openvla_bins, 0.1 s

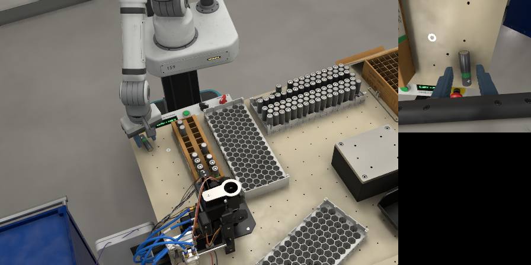R -162 21 1475, 4 58 82, -86 44 -27, 38. Camera 1144, -9 -65 -76

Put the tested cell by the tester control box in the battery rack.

127 127 129 117 134 125 88
